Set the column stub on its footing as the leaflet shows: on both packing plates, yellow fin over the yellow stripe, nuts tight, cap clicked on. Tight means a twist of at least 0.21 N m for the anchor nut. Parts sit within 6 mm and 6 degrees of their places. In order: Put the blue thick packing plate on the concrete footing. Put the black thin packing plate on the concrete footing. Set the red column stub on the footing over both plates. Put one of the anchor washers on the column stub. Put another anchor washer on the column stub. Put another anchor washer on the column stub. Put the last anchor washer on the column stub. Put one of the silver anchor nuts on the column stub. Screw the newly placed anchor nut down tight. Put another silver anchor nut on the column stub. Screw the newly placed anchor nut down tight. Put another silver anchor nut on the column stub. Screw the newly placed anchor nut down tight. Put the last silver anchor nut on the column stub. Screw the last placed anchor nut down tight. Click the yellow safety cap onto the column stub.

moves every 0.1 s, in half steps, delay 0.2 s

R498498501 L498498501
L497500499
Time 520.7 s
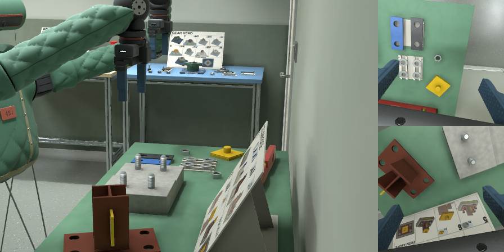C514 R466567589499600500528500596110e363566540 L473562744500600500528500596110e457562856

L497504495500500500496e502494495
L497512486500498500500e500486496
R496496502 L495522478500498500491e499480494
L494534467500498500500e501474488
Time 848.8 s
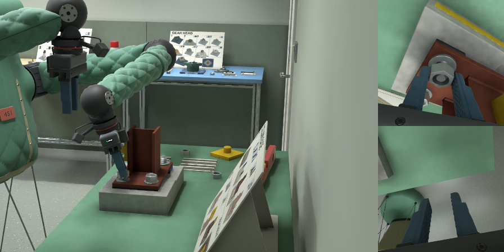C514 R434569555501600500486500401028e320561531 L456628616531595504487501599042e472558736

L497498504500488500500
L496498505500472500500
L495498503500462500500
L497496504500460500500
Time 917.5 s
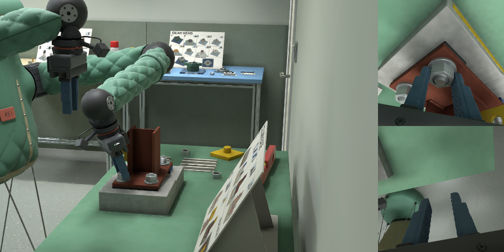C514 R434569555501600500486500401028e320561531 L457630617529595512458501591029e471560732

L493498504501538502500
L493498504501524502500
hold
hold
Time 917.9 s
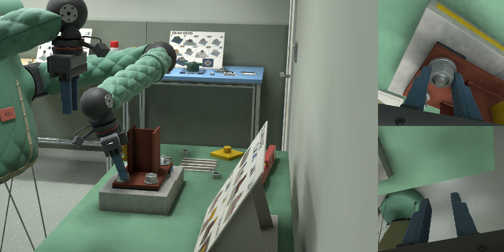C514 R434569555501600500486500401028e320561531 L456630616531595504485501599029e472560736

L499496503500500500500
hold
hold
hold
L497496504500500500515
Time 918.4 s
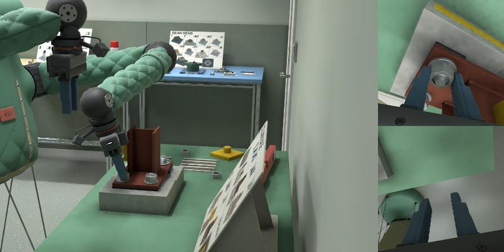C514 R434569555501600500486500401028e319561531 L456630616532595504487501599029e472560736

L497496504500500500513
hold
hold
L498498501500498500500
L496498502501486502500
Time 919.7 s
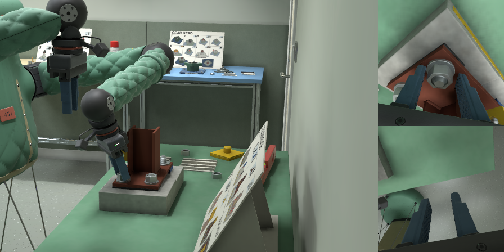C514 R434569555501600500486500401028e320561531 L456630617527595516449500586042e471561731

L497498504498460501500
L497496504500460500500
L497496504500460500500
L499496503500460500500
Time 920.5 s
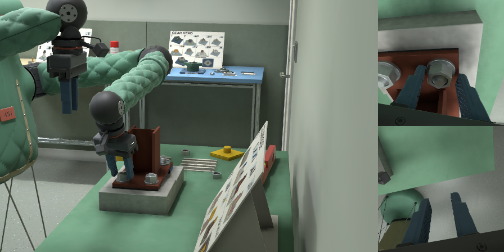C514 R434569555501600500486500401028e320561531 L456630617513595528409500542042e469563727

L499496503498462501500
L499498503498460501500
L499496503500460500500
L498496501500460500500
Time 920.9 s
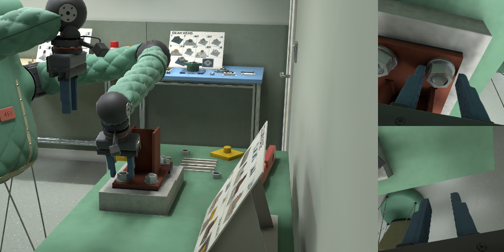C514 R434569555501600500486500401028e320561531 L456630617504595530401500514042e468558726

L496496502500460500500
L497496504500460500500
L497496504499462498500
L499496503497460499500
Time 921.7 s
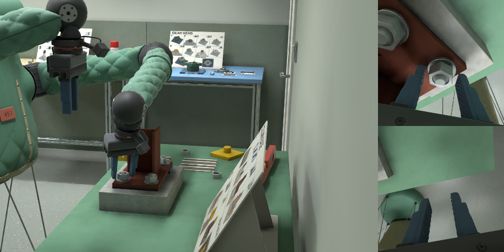C514 R434569555501600500486500401028e320561531 L456630618487595527411500455042e470560729

hold
L497496504500498500500
hold
L499498503500500500496
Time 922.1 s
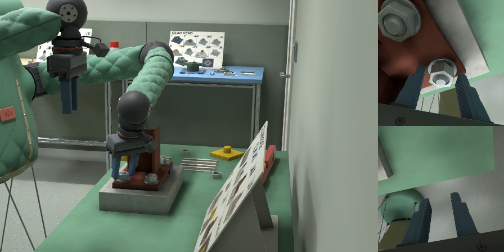C514 R434569555501600500486500401028e320561531 L456630618482595524421500439042e470559730

hold
L497498504498500501495
L497496504
L499496503500500500496
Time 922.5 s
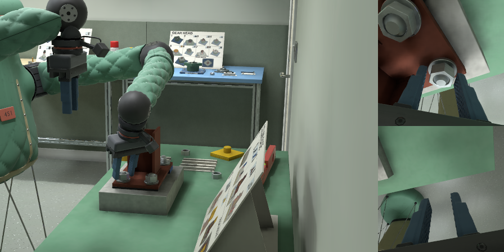C514 R434569555501600500486500401028e320561531 L456630618482595524421500439033e470560730

hold
L499496503500500500496
hold
hold
hold
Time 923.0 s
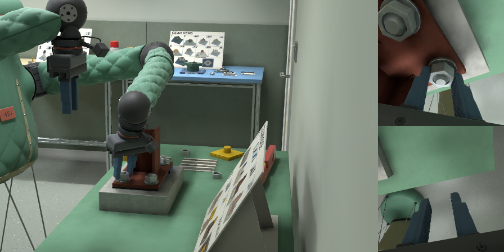C514 R434569555501600500486500401028e320561531 L456630618481595524421500439029e470560730

hold
L499496503500516500500
L499496503500532500500
L498496501499538498500
L498496501499540498500
L498496501500540500500
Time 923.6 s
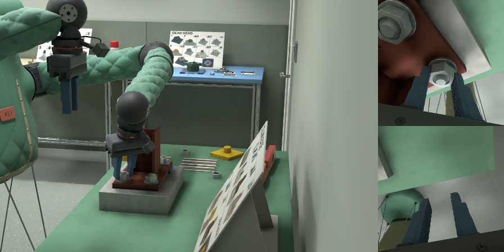C514 R434569555501600500486500401028e320561531 L456630618484595526415500448029e470560729

L498496501500540500500
L498496501500540500500
L498496501500540500500
L498496501500540500500
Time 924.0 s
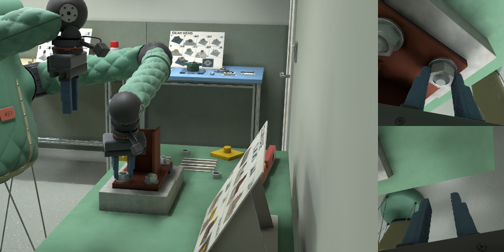C514 R434569555501600500486500401028e320561531 L456630618493595529403500476029e469560727

L497496499500540500500
L497496499500540500500
L496496500500540500500
L496496500500540500500
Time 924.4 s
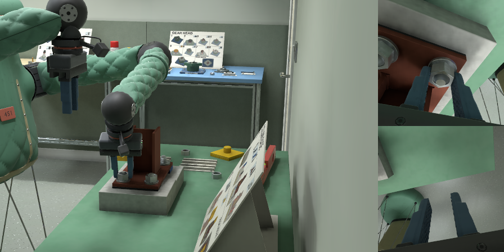C514 R434569555501600500486500401028e320561531 L456630618502595530400500505029e468559726

L496496500500540500500
L496496500500542500500e495500489
L494496501500540500500
L494496501500540500500
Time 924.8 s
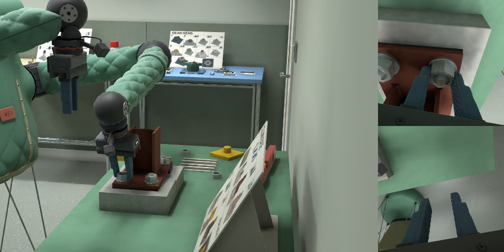C514 R434569555501600500486500401028e320561531 L457630617511595529406500534029e468558726

L494496501500540500500
L494496501498540501500
L494496501498542501500
L494496501501542502500
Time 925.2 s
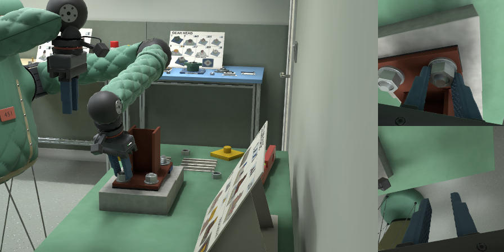C514 R434569555501600500486500401028e320561531 L457630617519595525420501560029e468556727

L497496504500494500500
hold
hold
hold
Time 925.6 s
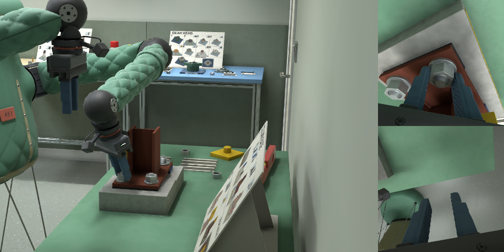C514 R434569555501600500486500401028e319561531 L457630617523595521431501573030e469556729

hold
L500496504500500500490
hold
hold
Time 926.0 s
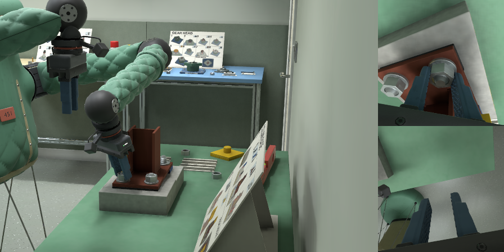C514 R434569555501600500486500401028e320561531 L457630617522595522428501570029e468556728

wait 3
L500498504499502498500
hold
L500498504499504498500
hold
hold
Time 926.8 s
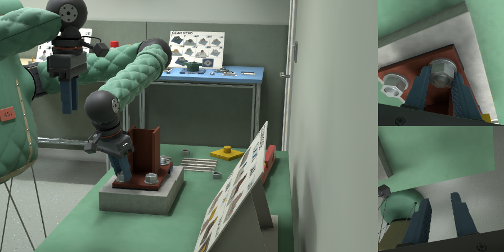C514 R434569555501600500486500401028e320561532 L457630617522595522429501570029e469557728

L499496503500500500500
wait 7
L499496503500500500515
hold
hold
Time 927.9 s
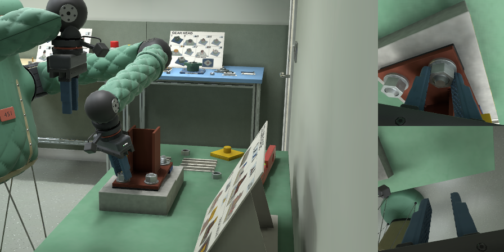C514 R434569555501600500486500401028e320561532 L457630617522595522429501571037e469557728

hold
L496498502
hold
hold
L499496503
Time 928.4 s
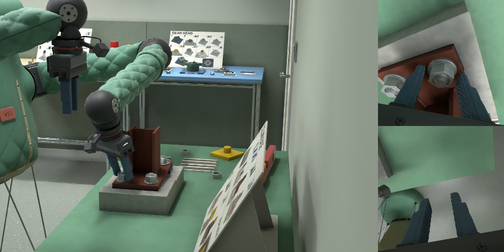C514 R434569555501600500486500401028e320561531 L456630617522595522429501571044e468557728

L500492504
L500486504499502498500
L499478503
L496470502
L496458500
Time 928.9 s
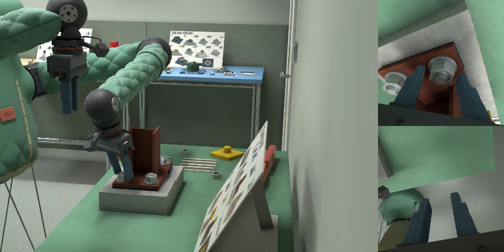C514 R434569555501600500486500401028e320561531 L457629617523595521430501571044e468556729

L497448499
L497438499
L497428499
L500418500
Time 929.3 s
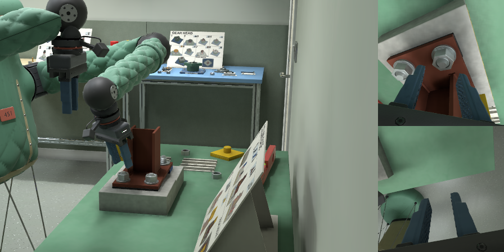C514 R434569555501600500486500401028e320561531 L456620616523595521430501571044e467552729

L503408501e475444495
L515406508e469428500
L529412517498498501500e480446510
L548440536496494502500
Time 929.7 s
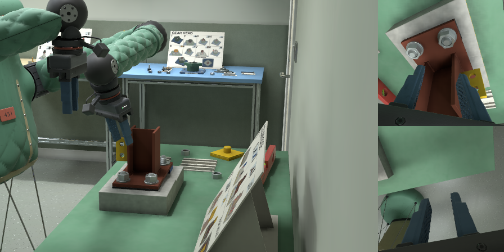C514 R434569555501600500486500401028e320561532 L458600616523595521430501571044e462537731

L566470554492490502500
L578490566487482505500
L576496567485478505503
L572498567482476505500
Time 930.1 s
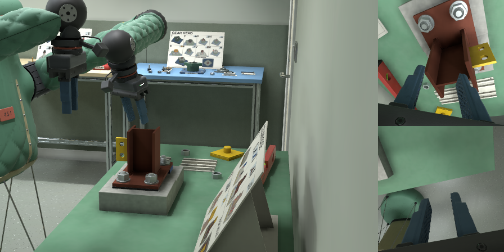C514 R434569555501600500486500401028e320561532 L469592624521596518426503567044e464534740

L569496566482474505500
L570498568480472505500
L572502567480472505500e523530571
L570512563482474505500e518532567
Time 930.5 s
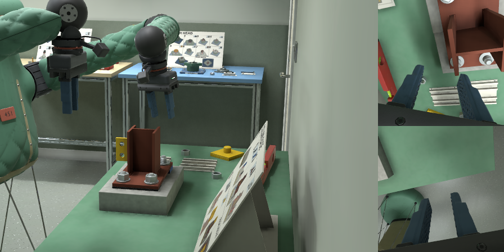C514 R434569555501600500486500401028e319561531 L485592638514599509414508551047e471538759

L569524561482474505500e519542564
L559542555480474505500e520552562
L554554553480474505500
L550562555480472505500
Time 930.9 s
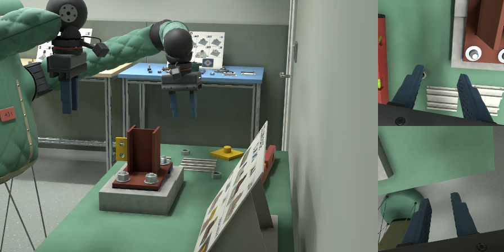C514 R434569555501600500486500401028e319562531 L500596651510599497406510532047e475544777

L549564552480474505500
L549566552480474505500
L545566549482474505500
L545566549480472505500
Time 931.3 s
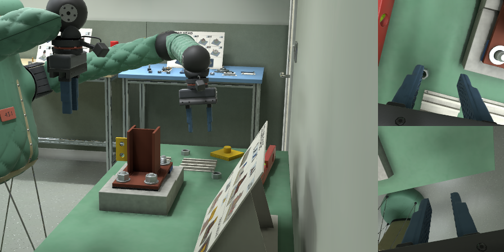C514 R434569555501600500486500401028e319562531 L512610663507598484401509511047e478555794

L547564548480474505500e503558550
L539560541480474505500e501552542
L528556533482474505500e500550536
L515552521487480505500e502548521
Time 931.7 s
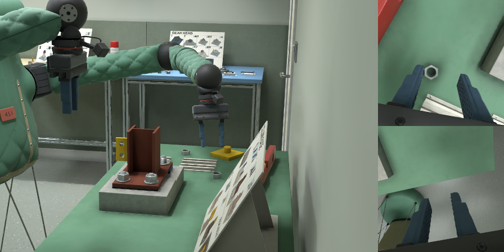C514 R434569555501600500486500401028e319562531 L522625672508596472401505490047e478567808

L509548513488484504500e503542510
L503540505492490502500e503530501
L500532504e504524494
L498518501e505518488
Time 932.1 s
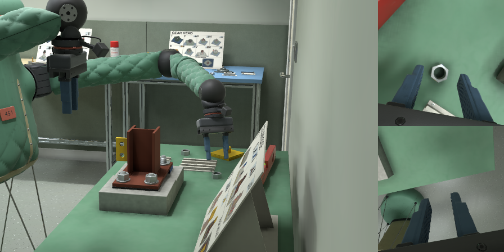C514 R434570555501600500486500401028e319562531 L525638676509593464403500474047e478577816

L498510501
hold
L497498504
hold
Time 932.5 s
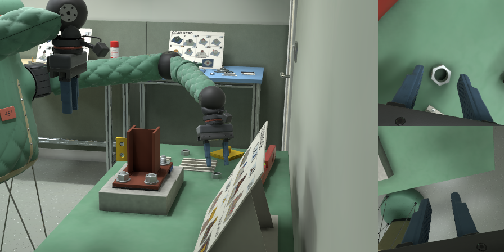C514 R434569555501600500486500401028e319561531 L525641676509593463403500474047e478578816

hold
L498502501
L498510501500498500496
L498516501
L496520500500500500495
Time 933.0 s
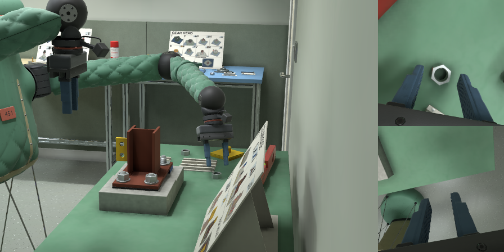C514 R434569555501600500486500401028e319561531 L525641676510593463403500474047e478578816

L496522500500500500500
L496524502
L496518502500498500500
L496512502
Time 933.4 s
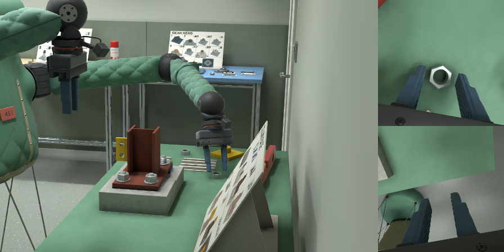C514 R434569555501600500486500401028e319561531 L525646676510593464404500474042e478580816

L498504501
L499500503
hold
L497496504500500500495
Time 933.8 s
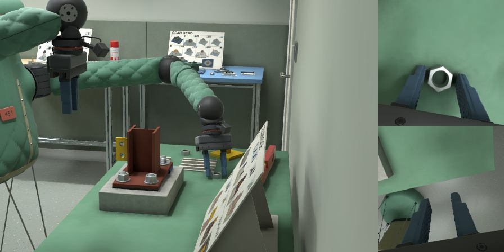C514 R434569555501600500486500401028e319561531 L525649676510593464404500473042e478582815

hold
L499498503
hold
L499498503500500500463
hold
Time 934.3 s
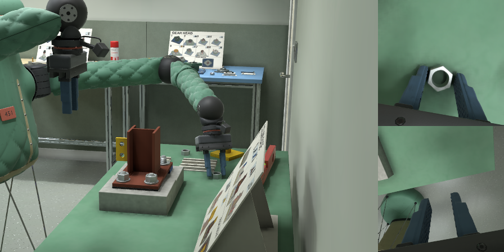C514 R434569555501600500486500401028e319561531 L524649676510593464404500473037e478582815

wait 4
L498494501
hold
L496490502
L497488504
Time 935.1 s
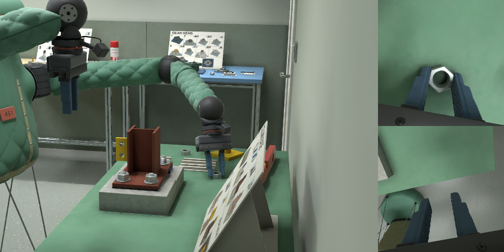C514 R434569555501600500486500401028e319561531 L525649676510593464404500473029e478582815

L497476504
L499466503
L496452502
L491446500498498501500
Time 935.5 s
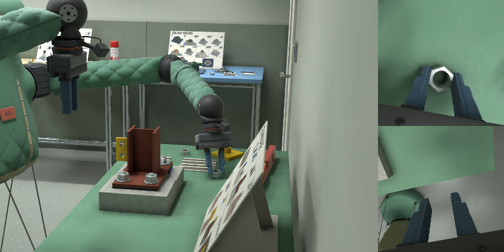C514 R434569555501600500486500401028e319561531 L524647676510593464404500473029e478581816

L478444493500492500500e500470487
L465446489500488500500
L452448482499486498500
L450458481500486500500
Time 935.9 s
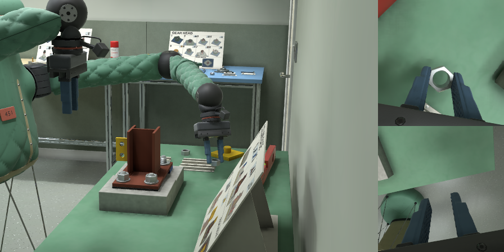C514 R434569555501600500486500401028e319562531 L522637675511593464404499470029e478576816

L447462480500486500500
L445464481500484500500
L444462479498484501500
L444460479498486501500
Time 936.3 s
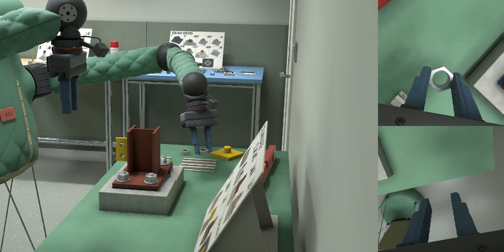C514 R434569555501600500486500401028e319562531 L512627670515593465408500460029e477568814

L446464478500486500500
L447468475500484500500
L443476471500484500500e503474458
L440484470500486500500e502472452
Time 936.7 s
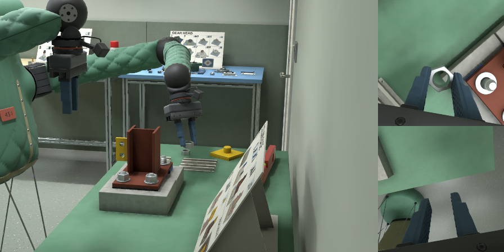C514 R434569555501600500486500401028e319562531 L500620665519592467413500450029e477562810

L441492472500486500500e504482451
L450500476500486500500
L464508482500490500500
L477516489
